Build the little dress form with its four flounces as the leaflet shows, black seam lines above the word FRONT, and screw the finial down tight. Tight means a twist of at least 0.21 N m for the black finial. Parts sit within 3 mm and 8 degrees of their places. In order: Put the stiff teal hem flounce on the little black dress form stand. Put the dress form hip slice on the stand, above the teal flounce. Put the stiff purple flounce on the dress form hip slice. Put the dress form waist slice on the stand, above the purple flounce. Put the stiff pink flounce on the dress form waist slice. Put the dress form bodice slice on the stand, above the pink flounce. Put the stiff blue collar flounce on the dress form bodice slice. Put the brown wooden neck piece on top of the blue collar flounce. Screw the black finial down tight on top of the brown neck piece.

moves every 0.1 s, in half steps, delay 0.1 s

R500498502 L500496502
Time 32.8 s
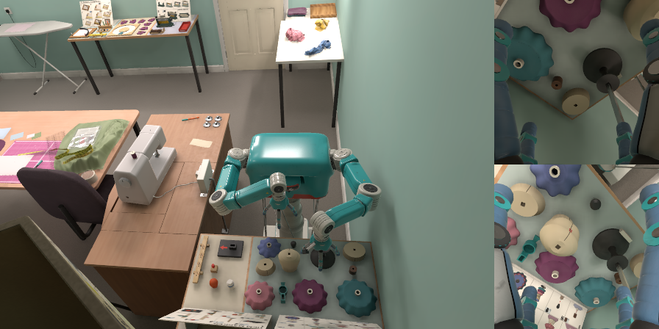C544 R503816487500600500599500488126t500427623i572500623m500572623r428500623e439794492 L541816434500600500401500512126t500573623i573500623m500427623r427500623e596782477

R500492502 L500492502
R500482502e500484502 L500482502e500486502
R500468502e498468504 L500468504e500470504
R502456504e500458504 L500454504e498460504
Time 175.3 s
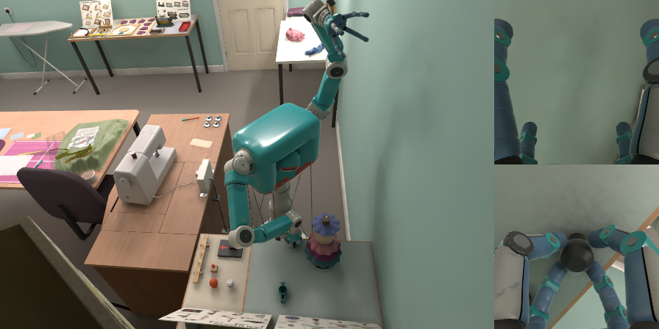C544 R519884488500600500538500593028t500480623i523500623m500521623r479500623e459808453 L576631530551513415427454449126t500573623i573500623m500427623r427500623e577689589

R498494500t500499500i496500501m500500499r503500500
R498486502t500505498i495500498m500493497r506500497
R500472502t500515493i482500491m500479490r519500490
R502454500t500523487i471500480m500469480r530500480
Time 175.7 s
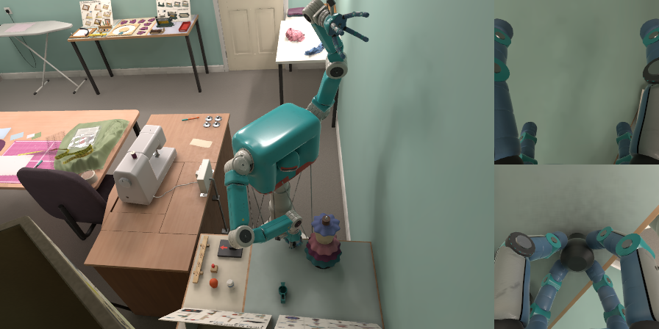C544 R519883488500600500538500593027t500480623i520500624m500520623r481500624e459808453 L576631530551513415427454449126t500573623i573500623m500427623r427500623e577689589

R500440500t500524485i468500478m500466477r533500477
R500436500
R498442502r532500478
R498458502
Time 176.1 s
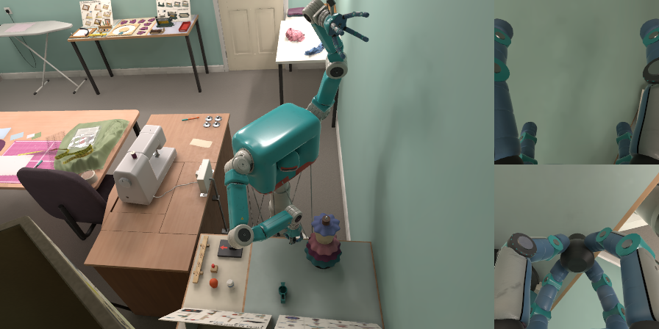C544 R519872488500600500538500593023t500482622i519500622m500518623r483500622e459802450 L576631530551513415427454449126t500573623i573500623m500427623r427500623e577689589

R500476500
hold
hold
hold
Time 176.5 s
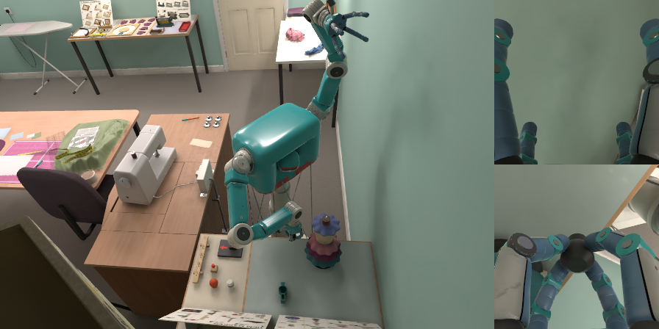C544 R519867488500600500538500593023t500482622i519500622m500518623r483500622e459799449 L576631530551513415427454449126t500573623i573500623m500427623r427500623e577689589

R500472500500486500500
R502444500500472500500
R504432500500466500500
R504432498500464500500i470500480m500467477
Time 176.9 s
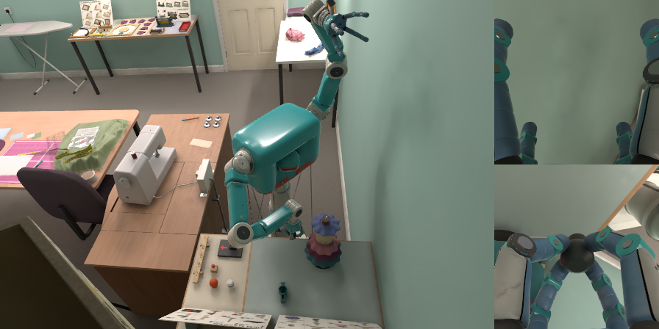C544 R519861488500600500528500596023t500482622i519500622m500518623r483500622e460796448 L576631530551513415427454449126t500573623i573500623m500427623r427500623e577689589

R504430498500464500500
R504428498500464500500
R504428498500464500500
R506428498500464500500
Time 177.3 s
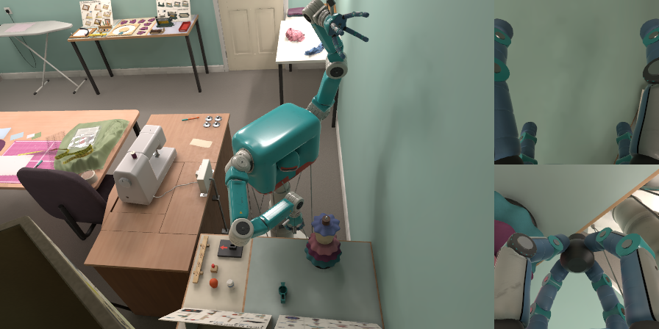C544 R520847487500600500502500600023t500482622i519500622m500518623r483500622e462785445 L576631530551513415427454449126t500573623i573500623m500427623r427500623e577689589

R506430498500464500500
R506430498500462500500
R508432496500462502500
R510434494500464502500
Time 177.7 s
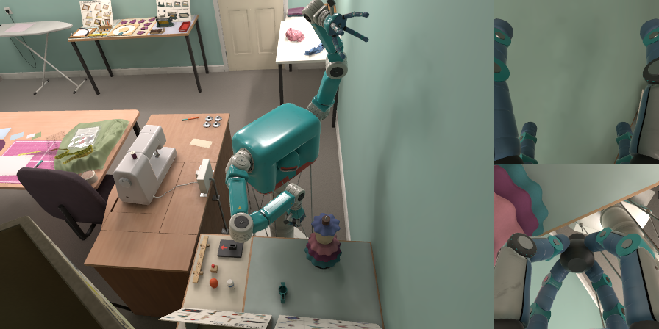C544 R521832487500600500474500597023t500482622i519500622m500518623r483500622e463775443 L576631530551513415427454449126t500573623i573500623m500427623r427500623e577689589

R512436494500464500500
R516436492500464500500
R518438490500464500500
R520440488500464500500
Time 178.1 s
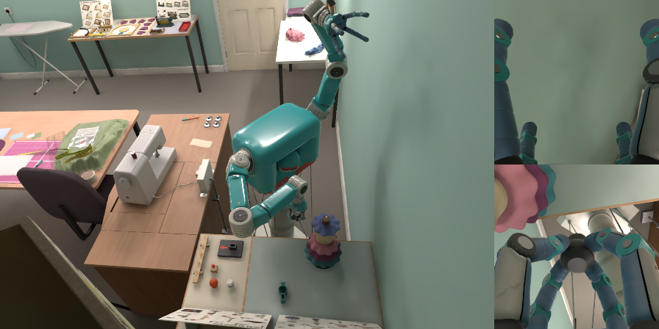C544 R524819485500600500449500586023t500482622i519500622m500518623r483500622e465766443 L576631530551513415427454449126t500573623i573500623m500427623r427500623e577689589

R524442486500464498500
R528444487498464500500
R532448483498464500500
R538450479500464500500
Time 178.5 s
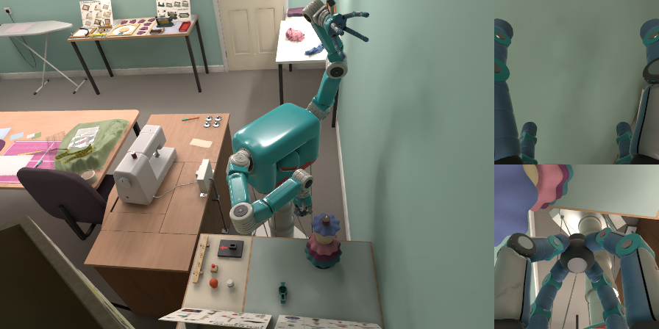C544 R529807482500600499428501569023t500482622i519500622m500518623r483500622e469760444 L576631530551513415427454449126t500573623i573500623m500427623r427500623e577689589

R540452479500462500500
R540452479500462498500
R540456479498464498500
R540462479498464500500
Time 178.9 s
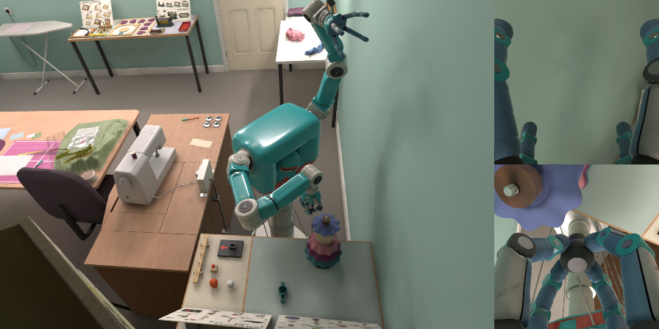C544 R538797477501600500412501547023t500482622i519500622m500518623r483500622e474757445 L577631530551513415427454449126t500573623i573500623m500427623r427500623e577689589

R540472479498464500500
R542482479500464498500i470501481m500466476r531501478
R542494477500464498500
R540504479500466498500
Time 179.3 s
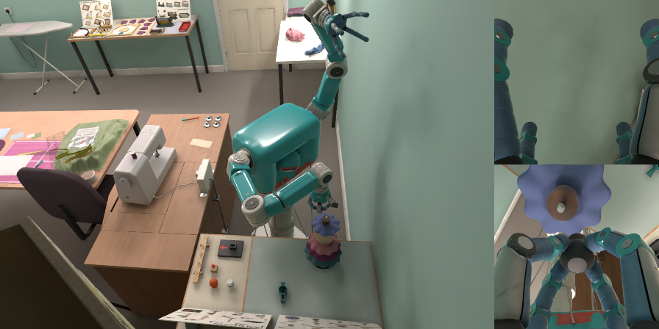C544 R547791473501600499402501522023t500482622i519500622m500518623r483500622e481755447 L577631530551513415427454449126t500573623i573500623m500427623r427500623e577689589

R528514485498476500500
R512520494498488500500e508504502
R502512500
hold
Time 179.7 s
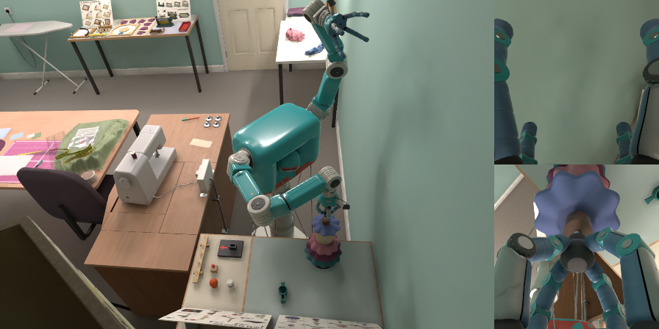C544 R553794469501600499400501504022t500482622i519500622m500518623r483500622e485757448 L577631530551513415427454449126t500573623i573500623m500427623r427500623e577689589

R500496502
hold
R500498500
R498502502
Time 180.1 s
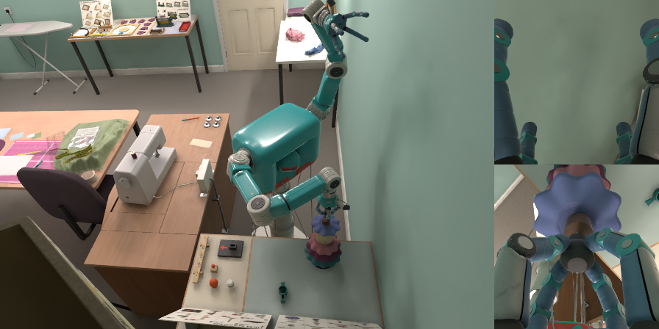C544 R554795469502600499400502504022t500482622i519500622m500518623r483500622e485757448 L577631530551513415427454449126t500573623i573500623m500427623r427500623e577689589

R498506502t500524485i471501481r531501478
R498510502502500502500
R498510502
R500512502
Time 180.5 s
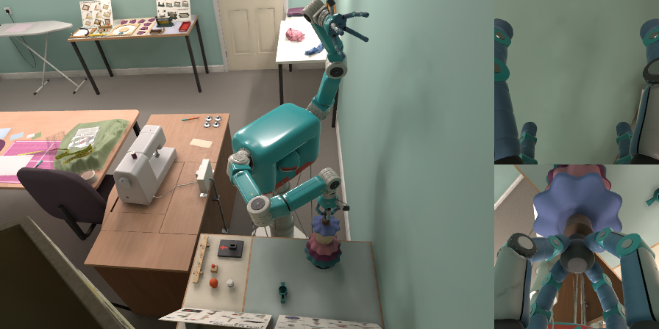C544 R554797469501600500400501504022t500482622i519500622m500518623r483500622e485758448 L576631530551513415427454449126t500573623i573500623m500427623r427500623e577689589

R500506502500500502500i471501481r531501478
R500502502i471501482r531501479
hold
Ri471501482r531501479
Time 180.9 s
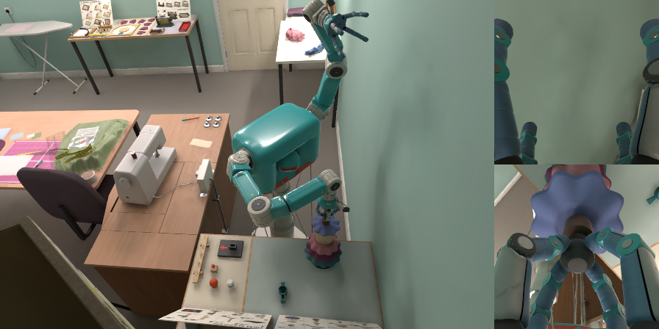C544 R553798469500600500400500504022t500482622i519500622m500518623r483500622e486759448 L576631530551513415427454449126t500573623i573500623m500427623r427500623e577689589

Ri471501482r531501479
R500502502500508500500i471501482r531501479
R500502500500544500500i471501482r531501479
R500502500500584500500i471501482r531501479
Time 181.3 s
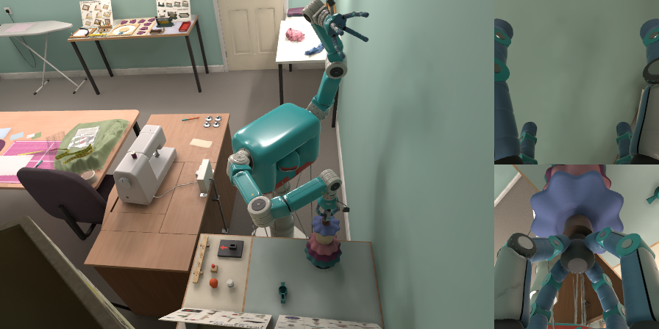C544 R553798469500600500400500506022t500482622i519500622m500518623r483500622e486759448 L576631530551513415427454449126t500573623i573500623m500427623r427500623e577689589

R500504500500604500500i471501482m500466475r531501479
R500504500502610500500i471501482r531501479
R500502500502610500500i471501482r531501479e496490500
R498502500500610502500i471502482r531501479
